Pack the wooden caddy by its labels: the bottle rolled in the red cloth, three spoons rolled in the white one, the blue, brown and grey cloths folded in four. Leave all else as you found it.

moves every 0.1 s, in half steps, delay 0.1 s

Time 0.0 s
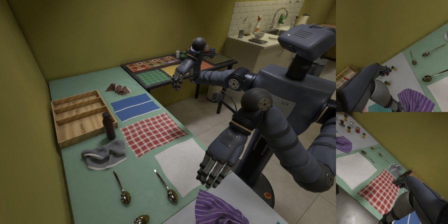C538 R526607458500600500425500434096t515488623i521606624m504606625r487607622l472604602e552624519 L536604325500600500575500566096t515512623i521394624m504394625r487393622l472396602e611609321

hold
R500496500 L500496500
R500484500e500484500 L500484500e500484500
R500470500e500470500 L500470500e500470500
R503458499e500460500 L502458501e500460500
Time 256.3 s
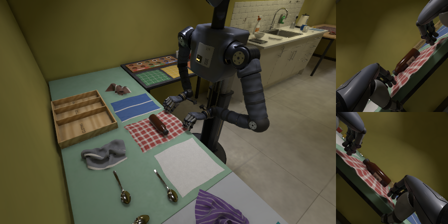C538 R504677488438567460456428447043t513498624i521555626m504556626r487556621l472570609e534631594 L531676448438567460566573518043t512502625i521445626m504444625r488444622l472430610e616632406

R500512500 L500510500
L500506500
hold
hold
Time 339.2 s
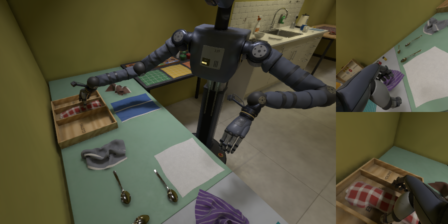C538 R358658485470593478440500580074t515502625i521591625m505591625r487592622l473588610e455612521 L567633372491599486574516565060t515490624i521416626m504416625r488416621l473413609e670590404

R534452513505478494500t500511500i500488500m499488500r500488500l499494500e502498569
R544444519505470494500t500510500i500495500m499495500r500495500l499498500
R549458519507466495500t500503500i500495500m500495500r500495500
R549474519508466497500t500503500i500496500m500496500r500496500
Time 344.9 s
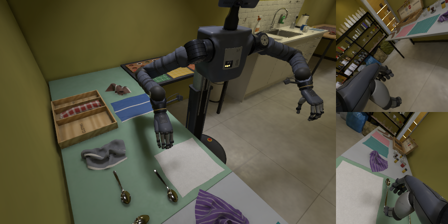C538 R507639378502600492531492405045t515517624i521577625m504577625r487577622l472580610e467604475 L691633430508599485480517597060t515490624i521416626m504416625r488416621l473413609e714589538

B500500535
B500500527
L498500499 B500500518
R497500501500502500500 L497500496 B500500509
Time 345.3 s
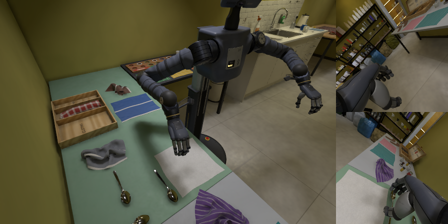C538 R520639372503600492540491409045t515517624i521577625m504577625r487577622l472580610e470604466 L698633441509599485471517594060t515490624i521416626m504416625r488416621l473413609e711589549

B503500502
B511500500
B521500499
L505502496 B532500500
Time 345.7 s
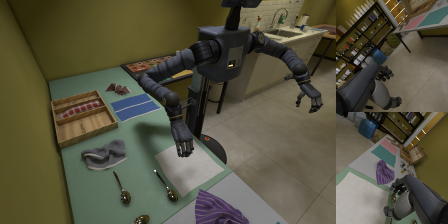C538 R523639368503600492540491409045t515517624i521577625m504577625r487577622l472580610e473605462 L700632439510598485470517594060t515490624i521416626m504416625r488416621l473413609e713590545

B542500500
B551500500
B557500500
B562500501
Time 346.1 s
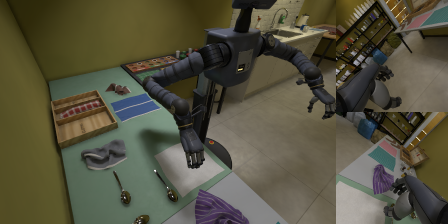C538 R535639350503600492540491409045t515517624i521577625m504577625r487577622l472580610e485605444 L713633420509598486470517594060t515490624i521416626m504416625r488416621l473413609e725590527

B564500501
B565500500
B563500500
B559500501
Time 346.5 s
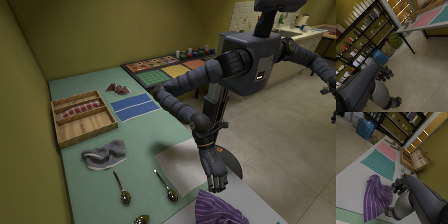C538 R551639326503600492541492409045t515517624i521577625m504577625r487577622l472580610e501605420 L729633396509599486470516594060t515490624i521416626m504416625r488416621l473413609e741590504

B554500501
B547500500
B537500500
B527500500
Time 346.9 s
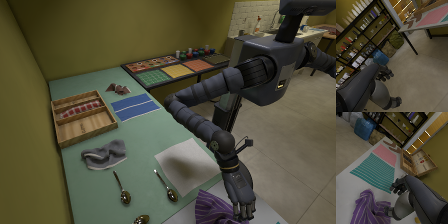C538 R562639309503600492541492409045t515517624i521577625m504577625r487577622l472580610e512605403 L740633380509599486470516594060t515490624i521416626m504416625r488416621l473413609e753590487

B516500500
B506500498
B500500489
B499500473
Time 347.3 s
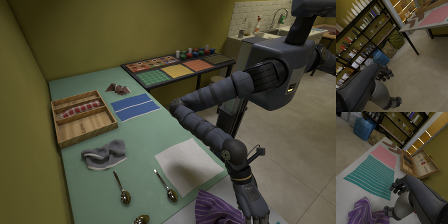C538 R564639305503600492540492409045t515517624i521577625m504577625r487577622l472580610e514605400 L742633374509599486471516594060t515490624i521416626m504416625r488416621l473413609e756590482

R497500501 L498500499 B500500456
R498502499 L498502495 B500500443
R498502499 B500500436
L498498499 B500500434
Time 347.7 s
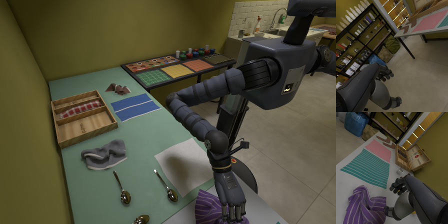C538 R546639315502600492527492404045t515517624i521577625m504577625r487577622l472580610e509605419 L732633359507599485484516597060t515490624i521416626m504416625r488416621l473413609e760590460

B500500437
B500500444
B500500456
B500500471
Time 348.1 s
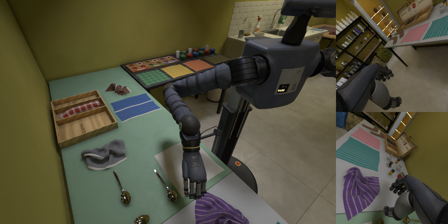C538 R524639332500600491509491401045t515517624i521577625m504577625r487577622l472580610e507605439 L715633340504599483502516599060t515490624i521416626m504416625r488416621l473413609e761590436

L504500502 B500500487
R503498499
hold
R501500498
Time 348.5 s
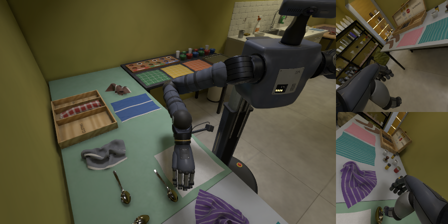C538 R520639335500600491505491400045t515517624i521577625m504577625r487577622l472580610e507605442 L711633337504599483506516598060t515490624i521416626m504416625r488416621l473413609e761590433

L500500500
hold
hold
hold
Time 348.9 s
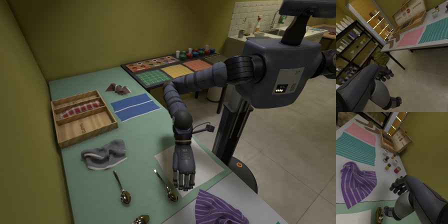C538 R520639335500600491505491400045t515517624i521577625m504577625r487577622l472580610e507605441 L711633337504599483506517598060t515490624i521416626m504416625r488416621l473413609e761590433

Ri500501500
Rt500494501i500508502m500504501r500495499l500499500
Rt500485501i501516501m501513501r501481489l502486497
Rt500477500i502524499m502520501r502464467l505467485
Rt501481499m502521500r502471455l506462463
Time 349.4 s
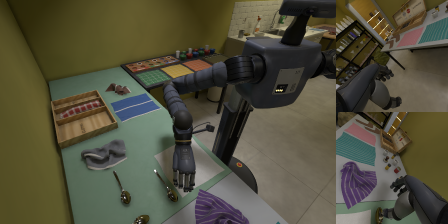C538 R520639335500600491505492400075t515502626i522594627m505589627r488555608l475562605e507605441 L712633337504599483506517598060t515490624i521416626m504416625r488416621l473413609e761590433

Rt500486497m502517498r502485459l504477458
Ri501504499r501498478l501492470
Rm500505499l500500489
Rr500500498l501500498
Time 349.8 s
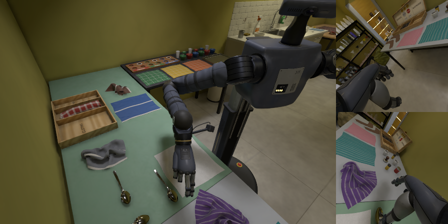C538 R520639335500600491505491401096t515488623i524604625m507606625r490540568l478538563e507605441 L712633337504599483506517598060t515490624i521416626m504416625r488416621l473413609e761590433

Rr500500499l501500498
Rr500500499
hold
Rl500500498
R496500498t500510501i500496500m500495500l500501498
R479500489500498500500t500518501i500488500m500488500e501510489
R457502480502494501500t500516501i500489500m500488500e500516475
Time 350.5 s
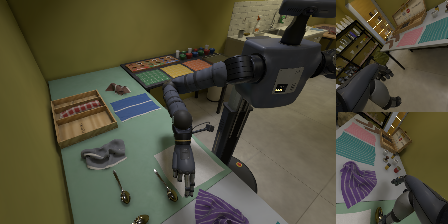C538 R519639335500600492506492401094t515494624i523601626m506604625r490540566l479539560e507605440 L712633337504599483506517598060t515490624i521416626m504416625r488416621l473413609e761590433

R431506468503490499500t500514500i500493499m500488500e487502464
R413510459503486499500t500514500i500491499m500488500
R410516457504486502500t500513500i500488500m500488500
R413520459504486502500t500510500i500488500m500488500
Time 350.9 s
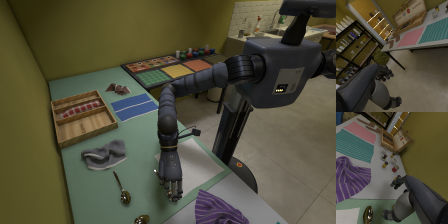C538 R503641327501600494514494401059t515513624i523587625m506587625r490540566l479539560e502604431 L711633337504599483506517598060t515490624i521416626m504416625r488416621l473413609e761590433

R418524462502486501500t500502500i500488500m500488500
R422528464502486501500t500501500i500495500m500495500
R424532465504486502500t500501500i500495500m500495500
R427534467504486502500t500502500
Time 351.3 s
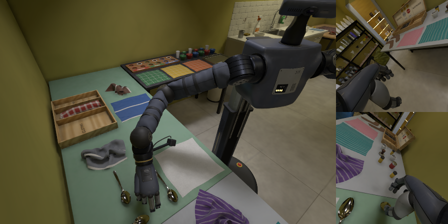C538 R483648318501600497526497404041t515519624i523575625m506575625r490540566l479539560e498600417 L712633337504599483506517598060t515490624i521416626m504416625r488416621l473413609e761590433

R431538468502486501500m500498500r500500499
R434542470502488501500t501507499i500495499m500496499r500500498l500500498
R443544475503492504500t500501500i500499500m500499500r500500499l500500499
R451546481503496504500t500506499i500497499m500497499r500500499l500500499
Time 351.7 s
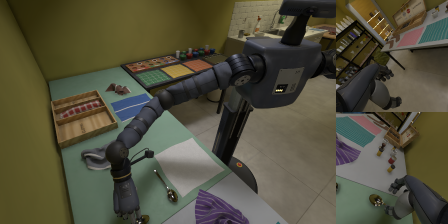C538 R469657311501600499535499406032t515524624i523570625m506571625r490540565l479539559e498598399 L711633337504599483506517598060t515490624i521416626m504416625r488416621l473413609e761590433

R466542487t500498501i500502501m500501501r500500501l500500501
R478530491499498502500
R488516496
R498504499i500501500
